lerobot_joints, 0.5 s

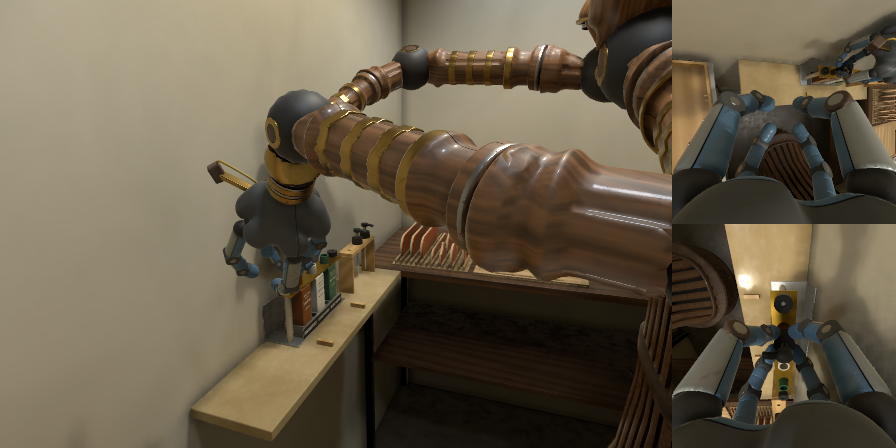R joints 8 97 -115 81 -80 66 -65, 712 79 178, 2 0 -100, 71 -70 2, 26, tips 0 -22 178, 23 -1 179, 0 23 178, -23 0 178. L joints 95 75 -90 129 -95 61 -10, 582 376 297, 46 -41 -79, 59 -52 61, 43, tips 0 31 179, 31 0 179, 0 -31 179, -31 0 179. Torso joints 454. Base. Camera 201 961 552, 40 -88 -27, -91 -41 -4
{"right_j1.pos": 8.3, "right_j2.pos": 96.8, "right_j3.pos": -114.6, "right_j4.pos": 81.4, "right_j5.pos": -80.3, "right_j6.pos": 66.4, "right_j7.pos": -65.5, "right_grip.pos": 13, "right_thumb_x.pos": 0.0, "right_thumb_y.pos": -21.9, "right_thumb_z.pos": 178.4, "right_index_x.pos": 22.5, "right_index_y.pos": -0.6, "right_index_z.pos": 178.5, "right_middle_x.pos": 0.0, "right_middle_y.pos": 23.5, "right_middle_z.pos": 178.2, "right_ring_x.pos": -22.9, "right_ring_y.pos": 0.2, "right_ring_z.pos": 178.4, "left_j1.pos": 95.3, "left_j2.pos": 75.4, "left_j3.pos": -90.4, "left_j4.pos": 128.8, "left_j5.pos": -95.5, "left_j6.pos": 61.3, "left_j7.pos": -10.3, "left_grip.pos": 22, "left_thumb_x.pos": 0.0, "left_thumb_y.pos": 30.9, "left_thumb_z.pos": 179.2, "left_index_x.pos": 31.3, "left_index_y.pos": 0.1, "left_index_z.pos": 179.3, "left_middle_x.pos": 0.0, "left_middle_y.pos": -31.3, "left_middle_z.pos": 179.2, "left_ring_x.pos": -31.2, "left_ring_y.pos": -0.1, "left_ring_z.pos": 179.0, "t1.pos": 453.7, "forward.pos": 0.0, "left.pos": 0.0, "turn_left.pos": 0.0}

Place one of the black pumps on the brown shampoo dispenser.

{"right_j1.pos": 8.2, "right_j2.pos": 96.3, "right_j3.pos": -115.0, "right_j4.pos": 81.1, "right_j5.pos": -80.7, "right_j6.pos": 65.9, "right_j7.pos": -65.5, "right_grip.pos": 6, "right_thumb_x.pos": 0.0, "right_thumb_y.pos": -12.0, "right_thumb_z.pos": 173.4, "right_index_x.pos": 9.3, "right_index_y.pos": -0.4, "right_index_z.pos": 172.2, "right_middle_x.pos": -0.2, "right_middle_y.pos": 10.0, "right_middle_z.pos": 171.4, "right_ring_x.pos": -9.1, "right_ring_y.pos": 0.6, "right_ring_z.pos": 171.5, "left_j1.pos": 95.3, "left_j2.pos": 75.4, "left_j3.pos": -90.4, "left_j4.pos": 128.8, "left_j5.pos": -95.4, "left_j6.pos": 61.3, "left_j7.pos": -10.3, "left_grip.pos": 22, "left_thumb_x.pos": 0.0, "left_thumb_y.pos": 31.0, "left_thumb_z.pos": 179.2, "left_index_x.pos": 31.6, "left_index_y.pos": 0.2, "left_index_z.pos": 179.4, "left_middle_x.pos": 0.1, "left_middle_y.pos": -31.6, "left_middle_z.pos": 179.3, "left_ring_x.pos": -30.9, "left_ring_y.pos": -0.4, "left_ring_z.pos": 178.9, "t1.pos": 453.6, "forward.pos": 0.0, "left.pos": 0.0, "turn_left.pos": 0.0}
